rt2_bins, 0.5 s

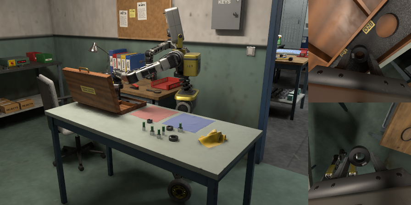R 363 -207 152, 0 0 -100, 17 -99 0, 59. L 519 153 40, 0 0 -100, 16 -99 0, 48. Base. Camera -442 2121 680, 30 -91 -30, -95 -31 -1

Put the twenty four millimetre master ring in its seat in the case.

0 128 128 128 128 128 128 141 127 128 124 128 128 128 167 128 128 128
